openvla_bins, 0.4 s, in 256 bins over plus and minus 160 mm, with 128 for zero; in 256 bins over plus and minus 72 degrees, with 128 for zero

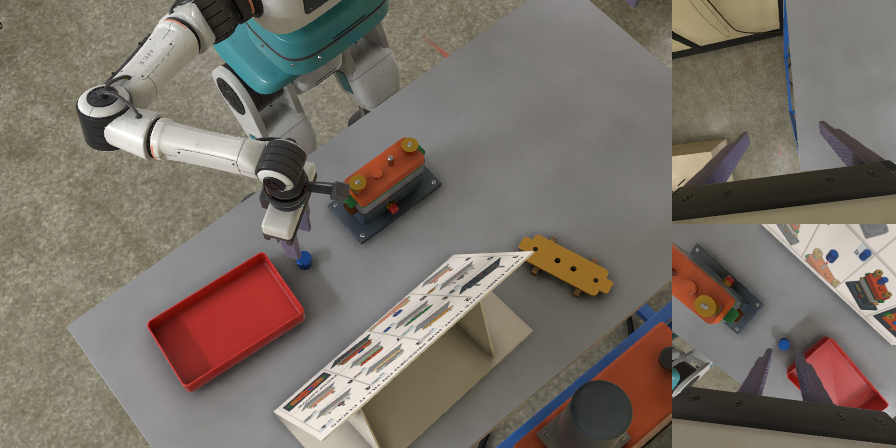R -64 25 1708, 6 43 90, -30 87 -40, 43. L 595 -454 1855, 6 43 90, -76 61 -25, 128. Base. Camera 2562, -6 -43 -90

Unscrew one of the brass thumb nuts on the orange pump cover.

130 116 108 129 141 155 86 128 128 128 128 128 128 255 128 128 128
